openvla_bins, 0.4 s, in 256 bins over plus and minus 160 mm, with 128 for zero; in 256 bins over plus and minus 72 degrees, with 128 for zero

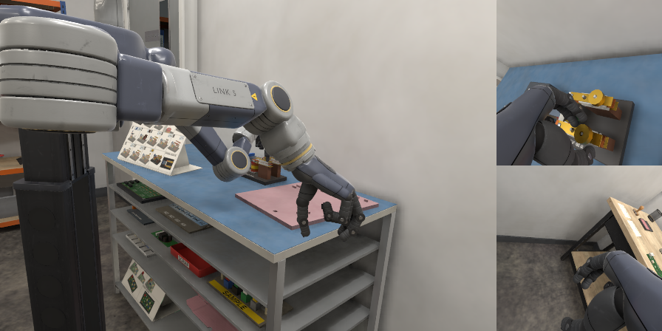R 134 112 600, -3 97 25, 100 4 -2, 49, tips 15 14 125, 24 79 126, 6 78 125, -10 40 66, -21 40 60. L 80 -36 1416, -4 96 27, -8 26 -96, 34, tips 16 -22 124, 23 -71 125, 7 -71 125, -10 -40 66, -21 -39 59. Base. Camera 428, 4 -97 -25

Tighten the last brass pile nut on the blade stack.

128 128 128 128 128 128 131 128 128 128 128 128 128 128 128 128 128 128 128 128 128 128 128 129 128 128 128 128 91 128 128 128 128 128 128 128 128 128 128 128 128 128 128 128 128 128 128
